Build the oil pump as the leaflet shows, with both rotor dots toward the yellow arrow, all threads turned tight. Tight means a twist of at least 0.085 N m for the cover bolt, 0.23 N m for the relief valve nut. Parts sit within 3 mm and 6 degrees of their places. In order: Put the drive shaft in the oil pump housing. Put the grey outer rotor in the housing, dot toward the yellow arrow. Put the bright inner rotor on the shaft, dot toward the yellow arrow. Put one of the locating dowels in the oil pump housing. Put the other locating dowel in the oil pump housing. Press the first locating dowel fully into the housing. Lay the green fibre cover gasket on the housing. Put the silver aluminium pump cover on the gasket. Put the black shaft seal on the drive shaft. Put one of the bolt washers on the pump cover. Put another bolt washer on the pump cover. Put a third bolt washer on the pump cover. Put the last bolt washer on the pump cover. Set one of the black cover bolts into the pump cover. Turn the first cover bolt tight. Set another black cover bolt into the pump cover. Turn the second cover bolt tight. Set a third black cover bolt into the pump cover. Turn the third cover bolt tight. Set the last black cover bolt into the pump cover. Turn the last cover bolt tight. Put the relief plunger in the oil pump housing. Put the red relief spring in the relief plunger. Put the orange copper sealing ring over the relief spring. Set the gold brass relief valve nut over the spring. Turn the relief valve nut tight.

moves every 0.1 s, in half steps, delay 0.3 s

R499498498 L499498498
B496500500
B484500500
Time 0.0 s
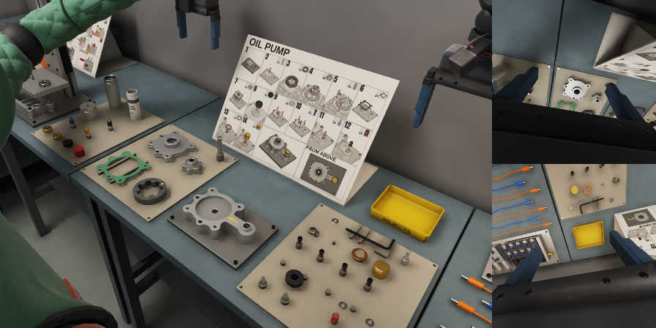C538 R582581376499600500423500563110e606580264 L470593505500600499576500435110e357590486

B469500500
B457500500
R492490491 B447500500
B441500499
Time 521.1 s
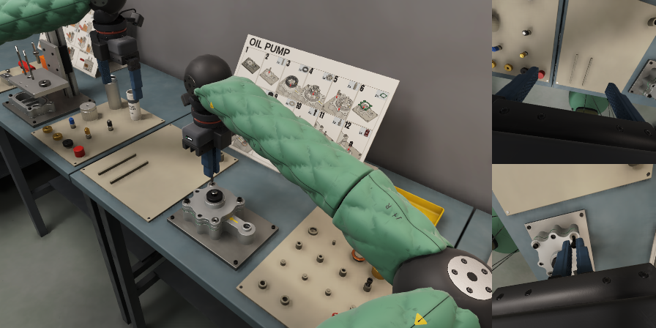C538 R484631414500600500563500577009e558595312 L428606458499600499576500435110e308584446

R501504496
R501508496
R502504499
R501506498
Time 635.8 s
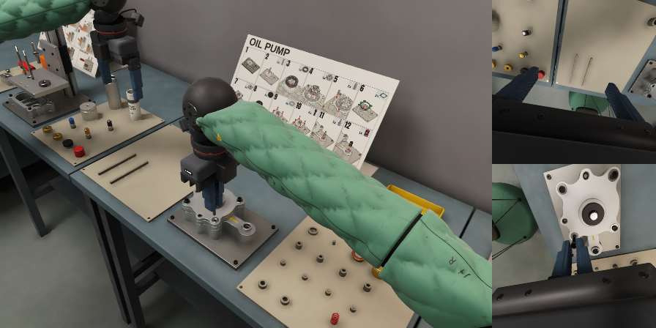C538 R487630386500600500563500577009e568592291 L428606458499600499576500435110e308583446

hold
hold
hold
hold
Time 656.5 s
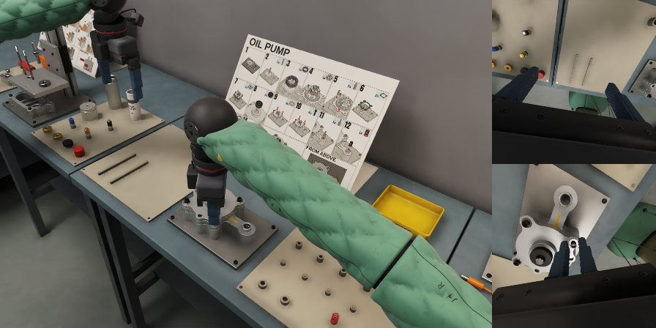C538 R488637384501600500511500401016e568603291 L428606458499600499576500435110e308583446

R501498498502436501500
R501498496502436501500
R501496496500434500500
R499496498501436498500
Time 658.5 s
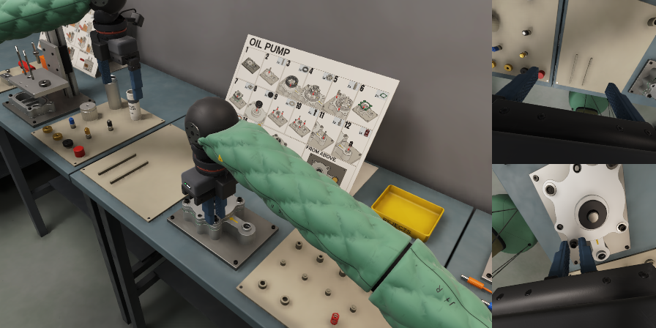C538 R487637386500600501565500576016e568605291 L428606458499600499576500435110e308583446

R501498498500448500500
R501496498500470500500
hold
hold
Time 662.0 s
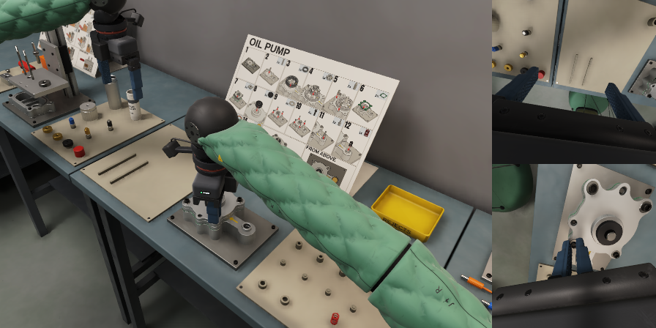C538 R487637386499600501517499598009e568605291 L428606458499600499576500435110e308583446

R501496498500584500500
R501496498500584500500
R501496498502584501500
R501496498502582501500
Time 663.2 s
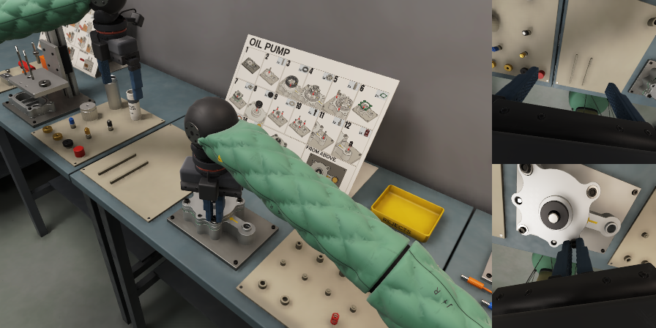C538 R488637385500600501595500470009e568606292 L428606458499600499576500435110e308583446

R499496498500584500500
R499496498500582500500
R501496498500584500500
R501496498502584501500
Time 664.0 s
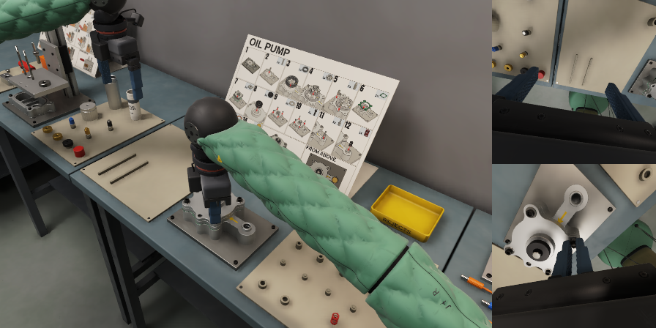C538 R488637384501600500507500400009e568607292 L428606458499600499576500435110e308583446

hold
hold
R501498498500500500508
hold
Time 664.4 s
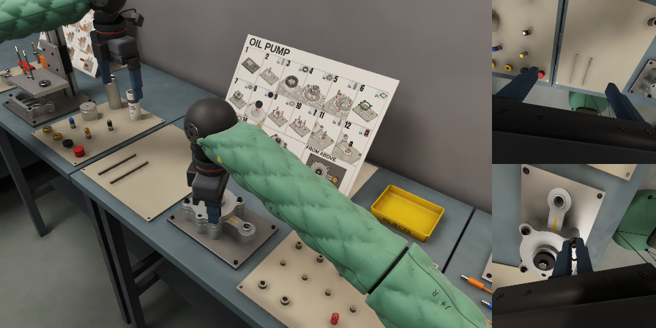C538 R487637384501600500483500401009e568607292 L428607458499600499576500435110e308583446

hold
hold
hold
hold
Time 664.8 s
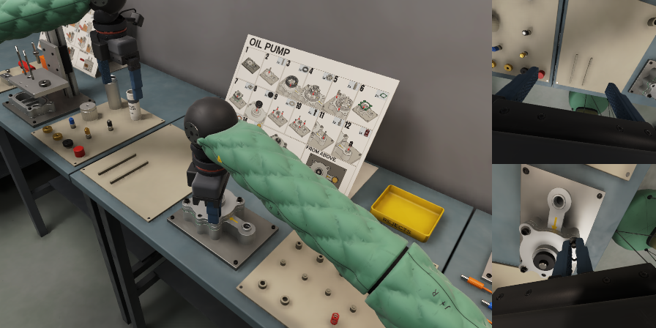C538 R487637384501600500483500401017e568607292 L428606458499600499576500435110e308583446

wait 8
R499496496500488500500
R499496496500464500500
R499496498500444500500
R501498498500436500500
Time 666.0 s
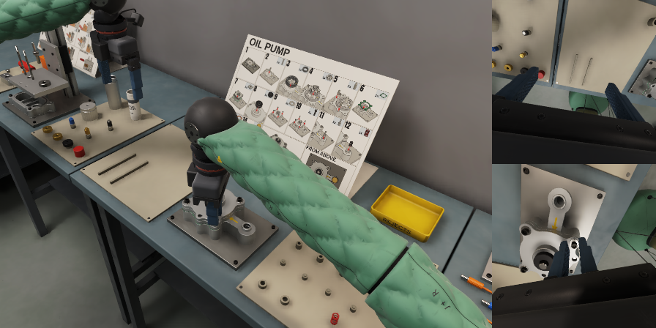C538 R487637384501600500483500401017e568607292 L428606458499600499576500435110e308583446

R501498498500434500500
R501498498500434500500
R501496498502436501500
R501498498502438501500
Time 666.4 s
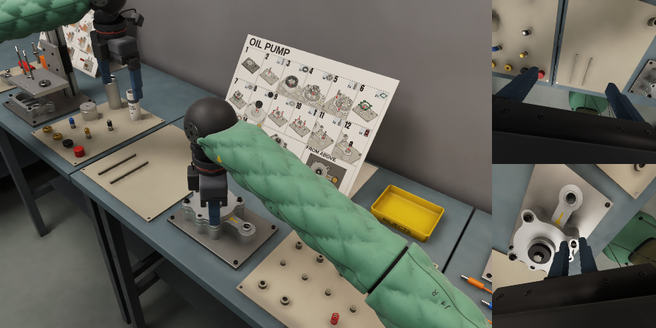C538 R488637384501600500522500403017e568607292 L428606458499600499576500435110e308583446

R501498496500436500500
R499498496500434500500
R499496498500436500500
R499496498501434498500
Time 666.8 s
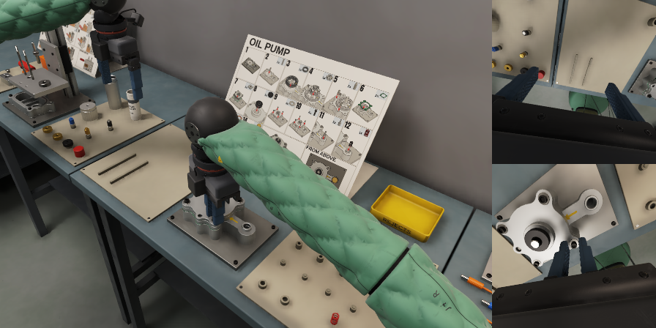C538 R488637385500600501564500423017e568608292 L428606458499600499576500435110e308583446

R501496498501436498500
R501498498500436500500
R501498498500436500500
R501498498500434500500
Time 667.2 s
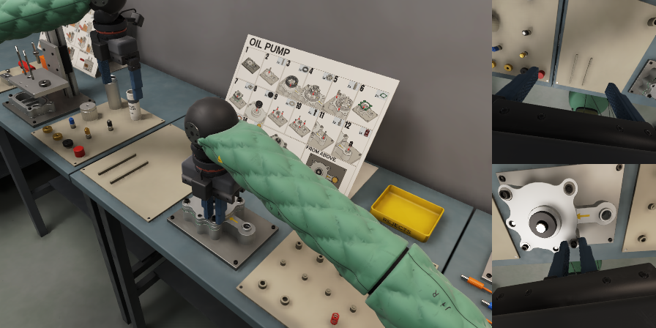C538 R488637385501600501592499460017e568607292 L428606458499600499576500435110e308583446

R501496498500434500500
R499498498500436500500
R499498498500436500500
R501498498500436500500
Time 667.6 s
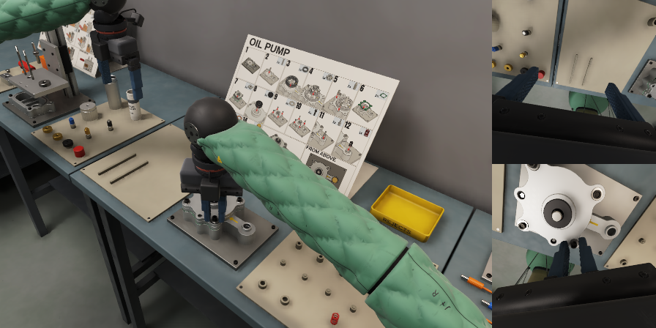C538 R488637386501600501600499505017e568608292 L428606458499600499576500435110e308583446

R501496496500436500500
R501496496500434500500
R501496498500436500500
R501498498500436500500
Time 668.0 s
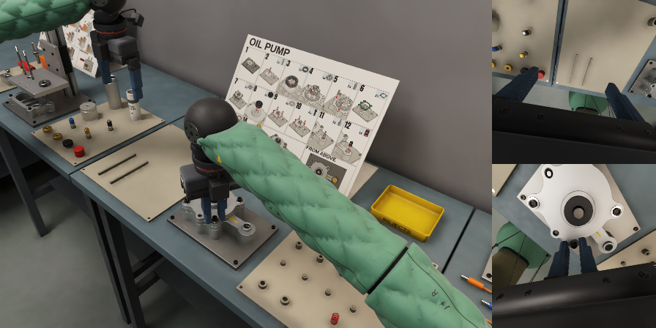C538 R488637386500600501587499549017e568608292 L428606458499600499576500435110e308583446

R499498498500436500500
R499498498500434500500
R499496498500436500500
R501498498500448500500
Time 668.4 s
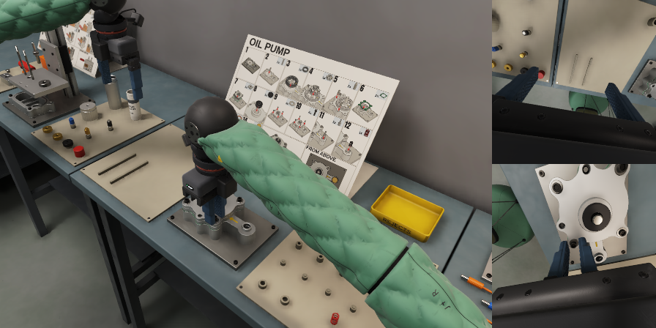C538 R487637386500600501556499583017e568608292 L428606458499600499576500435110e308583446

R501498498500470500500
hold
hold
hold
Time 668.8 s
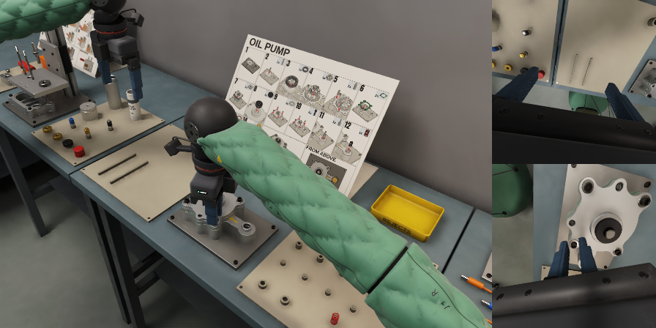C538 R487637386500600500518500598017e568608292 L428606458499600499576500435110e308583446

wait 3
R501496496502500501497
R501496496502500501497
R501498496500500500497
R499498498500500500497
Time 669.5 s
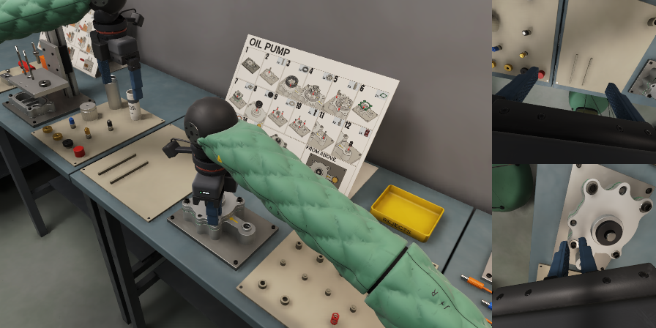C538 R487637386500600501517499599016e568608292 L428606458499600499576500435110e308583446

R499498498500500500497
R501496498500500500497
hold
hold
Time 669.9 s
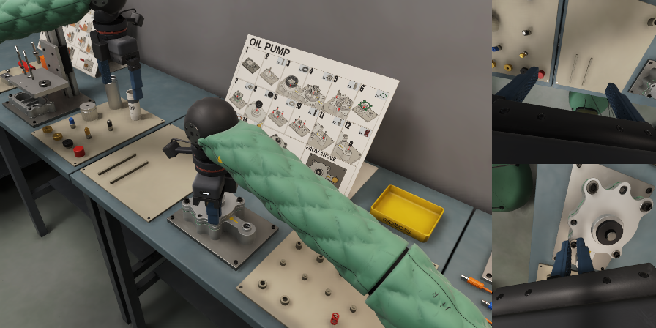C538 R487637386500600501517499599009e568608292 L428606458499600499576500435110e308583446

hold
hold
hold
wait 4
R499496498
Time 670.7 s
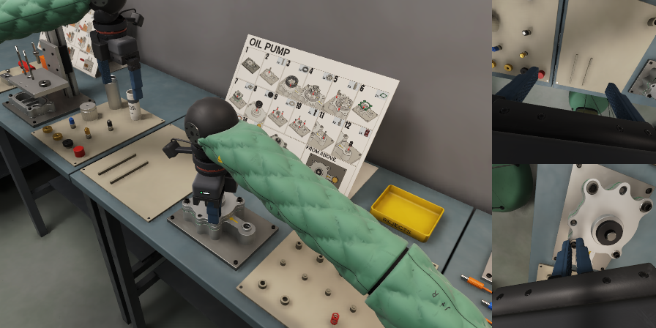C538 R487637386500600501517499599009e568608292 L428606458499600499576500435110e308583446

hold
hold
hold
hold
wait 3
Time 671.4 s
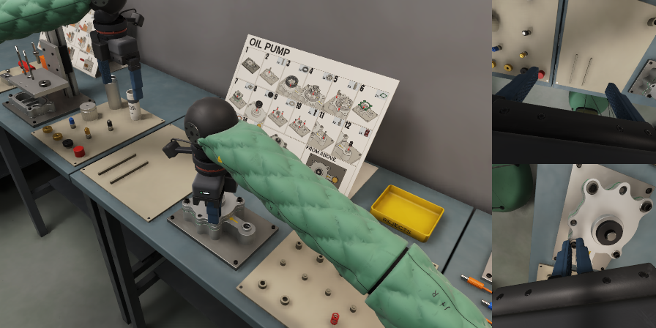C538 R487637386500600501517499599009e568608292 L428606458499600499576500435110e308583446

R499496498500516500500
R501496498500546500500
R501498498502572501500
R501498498502582501500
R501498498501584502500
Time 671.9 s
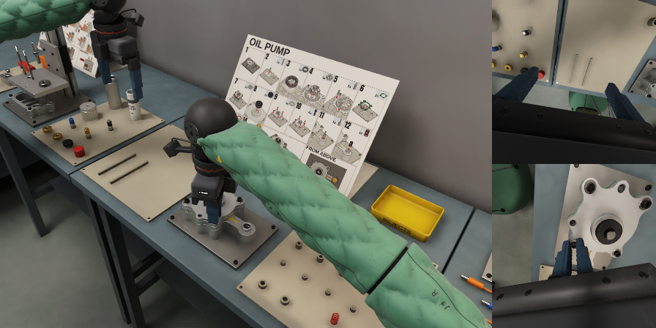C538 R487637386500600500531500595009e567608292 L428606458499600499576500435110e308583446

R501496498499584502500
R501496498500582500500
R501498498500584500500
R501498498502582501500
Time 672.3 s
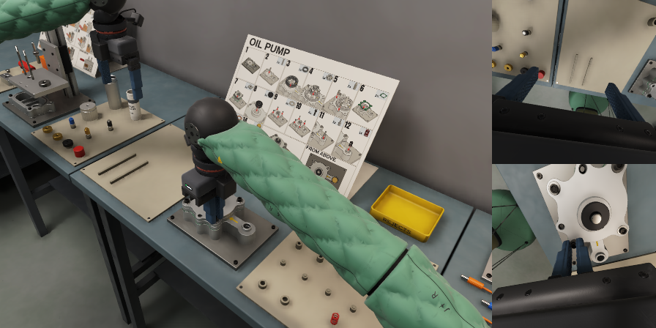C538 R487637386500600501579500562009e568609292 L428606458499600499576500435110e308583446

R501496498500584500500
R501496498500582500500
R501496498500582500500
R501498498502584499500
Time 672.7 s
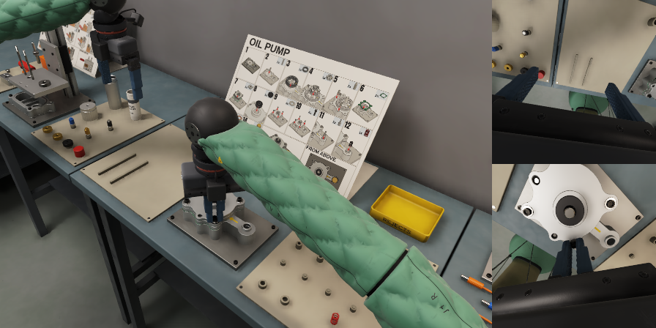C538 R488637385500600501600500506009e567609292 L428606458499600499576500435110e308583446

R501498498501584498500
R501498498500584500500
R501496498500584500497
R499496496502582501500
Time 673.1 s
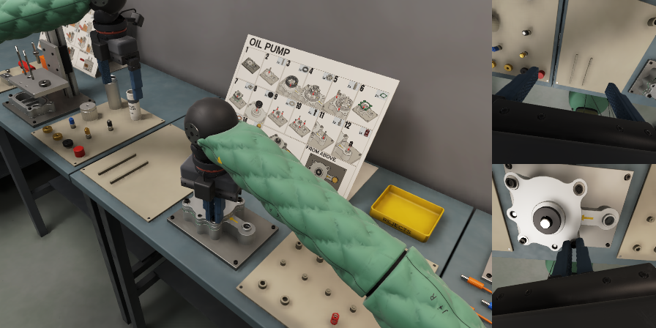C538 R488637385501600501586500449009e567610292 L428606458499600499576500435110e308583446

R499496496502582501500
R499496496500584500500
R499496498500584500500
R499496498500584500500
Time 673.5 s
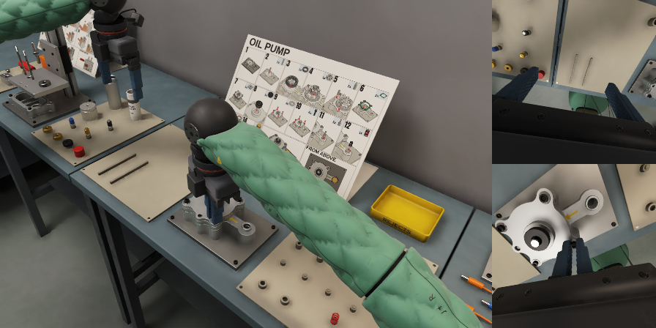C538 R488637384501600501543500410009e567611292 L428607458499600499576500435110e308583446

R501496498500570500500
R501496498500536500500
hold
hold
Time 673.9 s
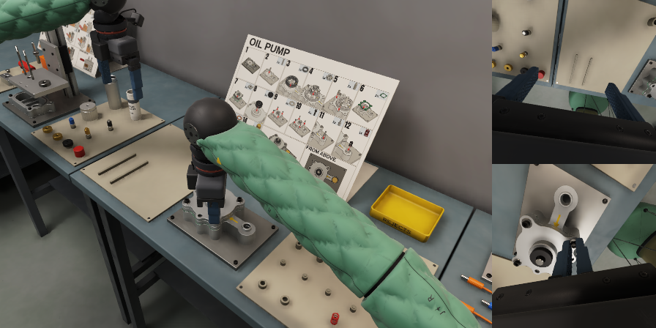C538 R487637384501600500487500401008e567611292 L428606458499600499576500435110e308583446

R501498498500500500508
hold
hold
hold
hold
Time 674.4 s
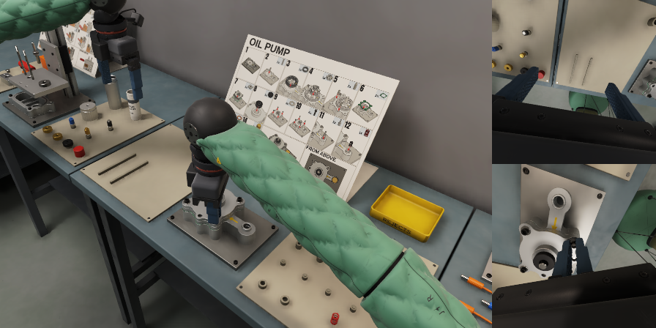C538 R487637384501600500483500402014e567611293 L428606458499600499576500435110e308583446

hold
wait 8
R499496496500488500500
R499496496500464500500
R501498498500444500500
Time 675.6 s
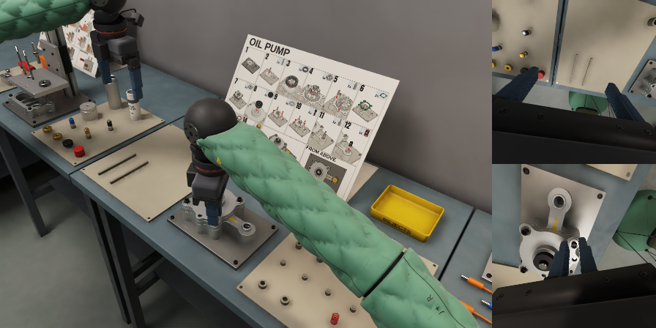C538 R487637384501600500483500401016e567611293 L428606458499600499576500435110e308583446

R501498498500436500500
R501498498500436500500
R499496498500434500500
R499496498500436500500
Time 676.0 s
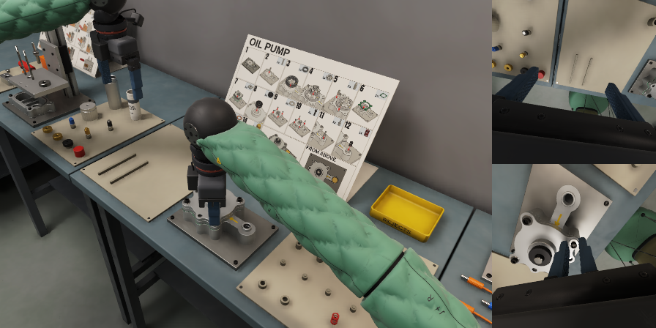C538 R488637384501600500516500401016e567611292 L428606458499600499576500435110e308583446

R501496498502436501500
R501498496502436501500
R501498496500436500500
R501498498500436500500
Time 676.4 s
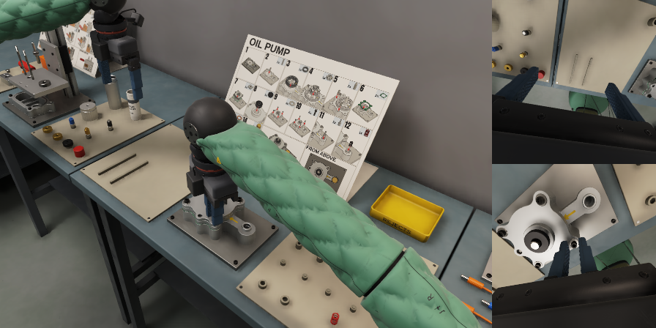C538 R488637385501600501559500419016e567611292 L428606458499600499576500435110e308583446

R500498500500434500500
R499498498500434500500
R499496498501436498500
R499496498501436498500
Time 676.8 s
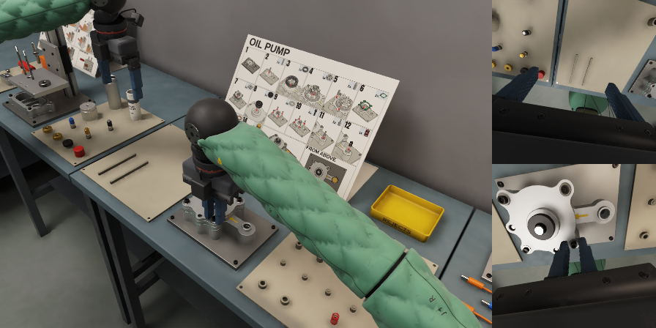C538 R488637385500600501589500454016e567611292 L428606458499600499576500435110e308583446

R501496498500436500500
R501498498500436500500
R501498498500436500500
R499498496500436500500
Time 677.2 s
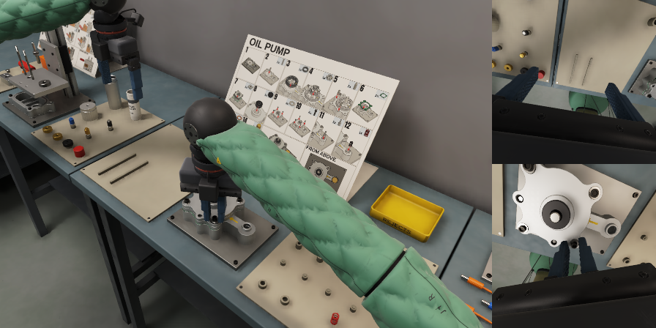C538 R488637385501600501600499500016e567610292 L428606458499600499576500435110e308583446

R501496496500436500500
R501496498500436500500
R501498498500436500500
R501498498500436500500
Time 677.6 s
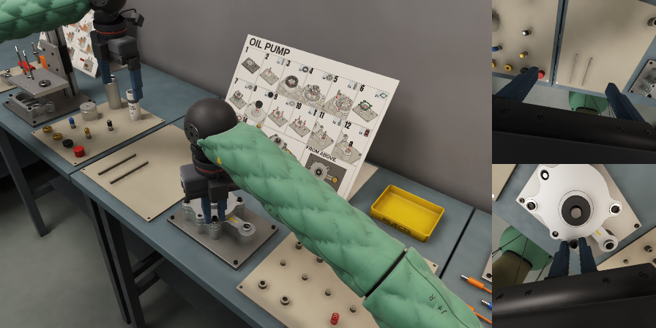C538 R488637386500600501590499544016e567610292 L428606458499600499576500435110e308583446

R501498496500436500500
R499496498500436500500
R499498498500434500500
R499498498500436500500
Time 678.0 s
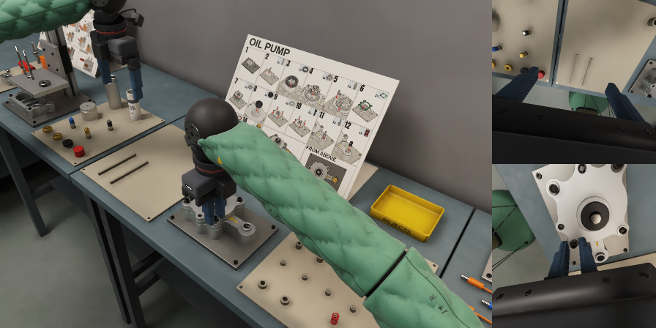C538 R487637386500600501561499580016e567610292 L428606458499600499576500435110e308583446

R501498498500448500500
R501496498500470500500
hold
hold
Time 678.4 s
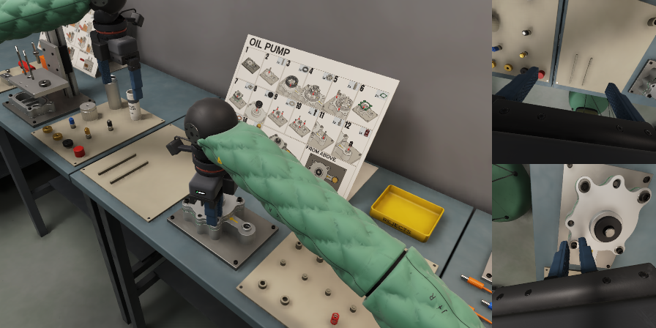C538 R487637386500600501521500598016e567610292 L428606458499600499576500435110e308583446

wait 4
R501498498502500501497
R501498498502500501497
hold
R499496496500500500497
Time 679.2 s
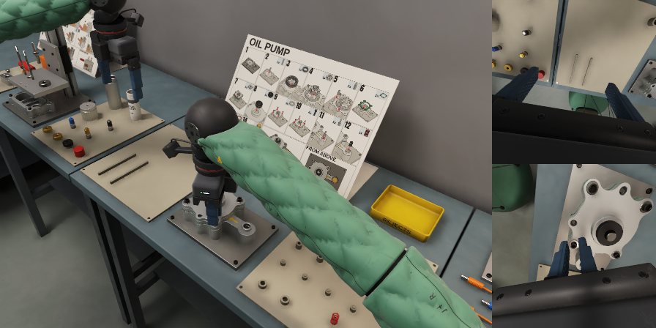C538 R487637386500600500517500599016e567610292 L428606458499600499576500435110e308583446

hold
R501498498500500500497
R501498498
hold
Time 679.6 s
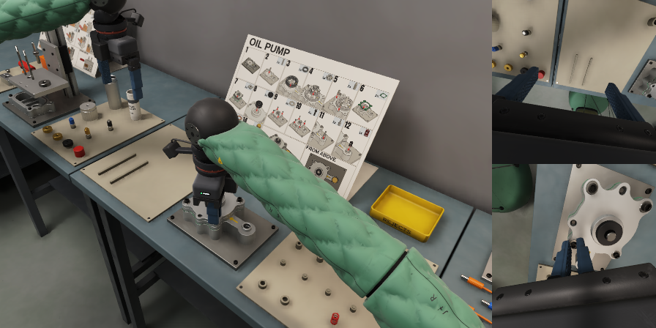C538 R487637386499600501517499599010e567610292 L428606458499600499576500435110e308583446

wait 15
R501498498500510500500
R501498498500528500500
R501498498500542500500
R501498498500548500500
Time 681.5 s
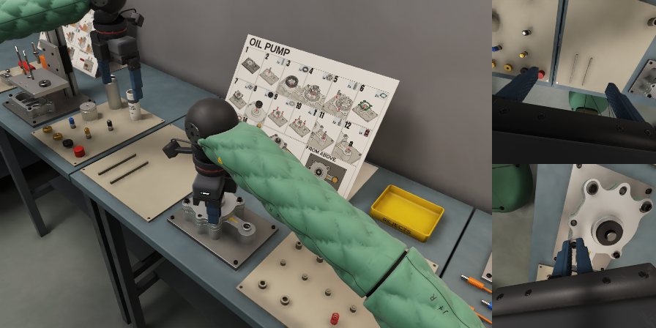C538 R487637386499600501518499598009e567610292 L428606458499600499576500435110e308583446

R499496498500548500500
R499496498500548500500
R499496498500540500500
R499496498502522501500
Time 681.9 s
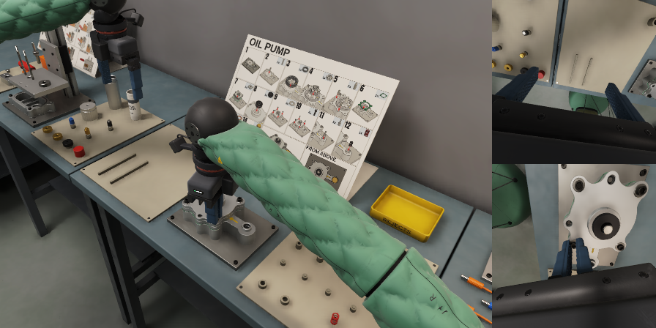C538 R487637386499600501545500589009e567610292 L428606458499600499576500435110e308583446

hold
hold
R499496498500500500508
hold
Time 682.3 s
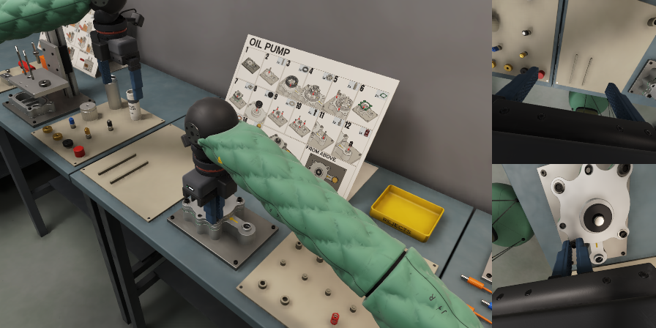C538 R487637386500600501564499576009e567611292 L428606458499600499576500435110e308583446

hold
hold
hold
hold
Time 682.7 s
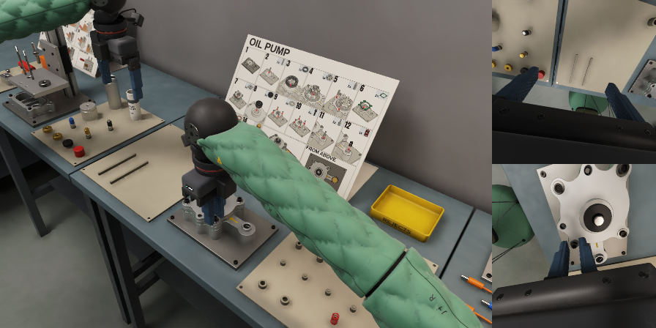C538 R487637386500600501564499576017e567610292 L428606458499600499576500435110e308583446

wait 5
R501500498500498500500
R503500497498496499500e499490504
Re502488501
hold
hold
hold
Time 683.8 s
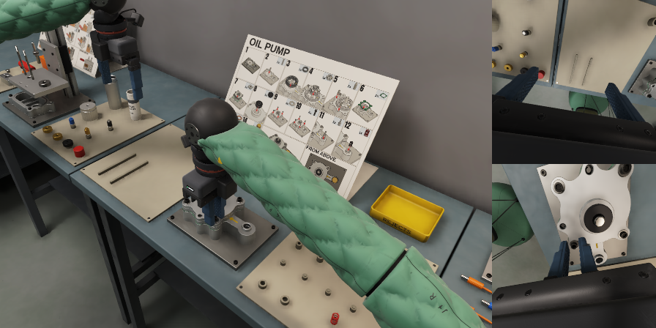C538 R487637386500600500563500578017e568608292 L428606458499600499576500435110e308583446

R501498498500500500495
hold
R499498498
R499498498500500500497
hold
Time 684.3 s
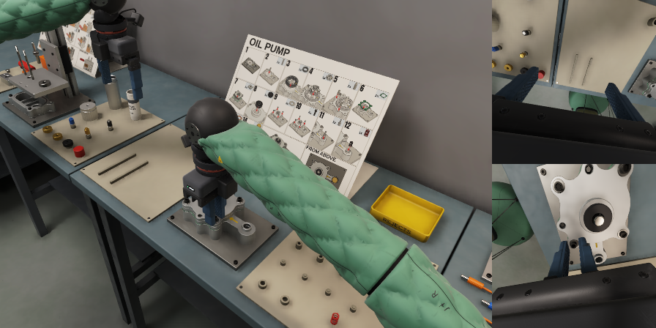C538 R487637386500600500563500578015e568608292 L428606458499600499576500435110e308583446

R501496498500500500497
hold
hold
hold
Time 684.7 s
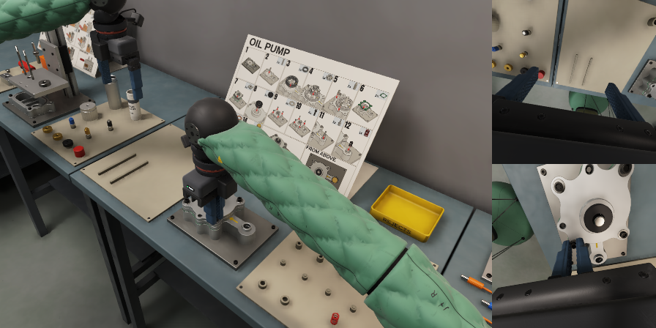C538 R487638386500600500563500578009e567608292 L428606458499600499576500435110e308583446

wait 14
R499496498502506501500
R499496498502520501500
R499496498500528500500
R499496498500532500500
R499496498500532500500
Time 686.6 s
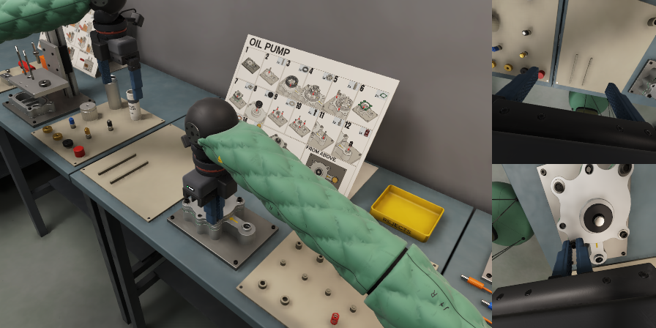C538 R487637386500600500565500576009e568608292 L428606458499600499576500435110e308583446

R501496498500532500500
R501496498500532500500
R501496498500534500500
R501496498500534500500
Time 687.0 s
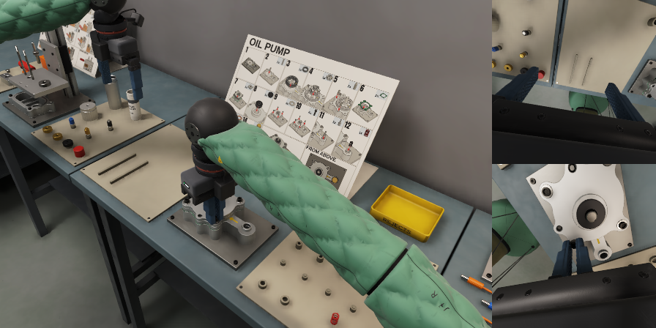C538 R488638386500600500581500559009e567609292 L428606458499600499576500435110e308583446

R501496498500532500500
R501496498502532501500
R501496498502532501500
R501496498500532500500
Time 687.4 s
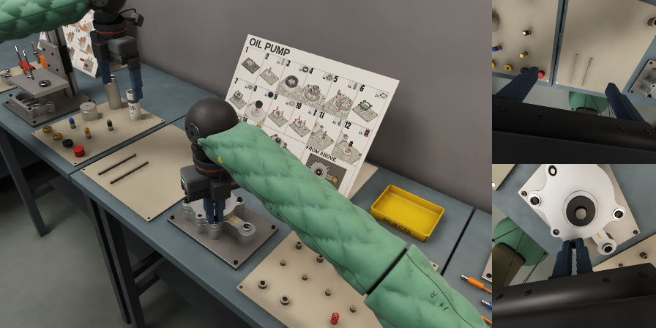C538 R488638386500600500592500538009e567609292 L428606458499600499576500435110e308583446

R501496498500532500500
R501496498501532498500
R501496498501532498500
R501496498500532500500
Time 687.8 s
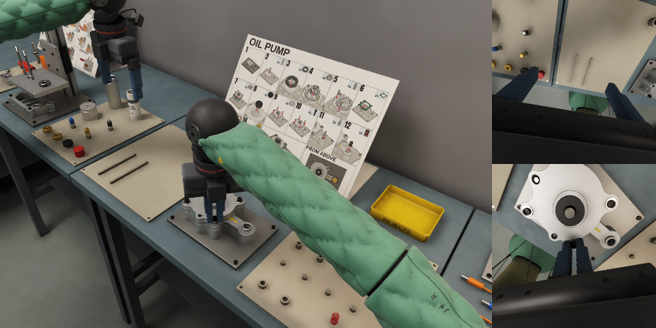C538 R488638386500600500599500516009e567609292 L428606458499600499576500435110e308583446

R501496498500532500500
R501496496500526500500
hold
hold
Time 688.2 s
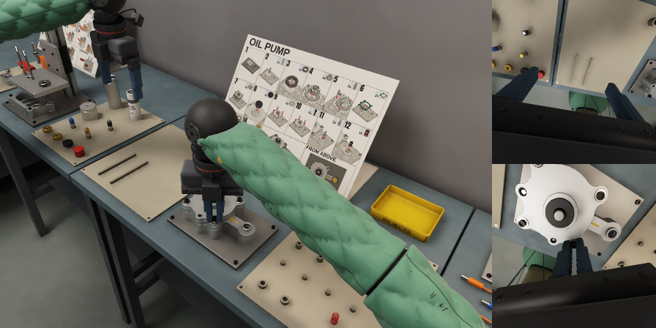C538 R488638385500600500600500493009e567609292 L428606458499600499576500435110e308583446

hold
R501496498500516500500
R499496498500544500500
R499496498501564498500
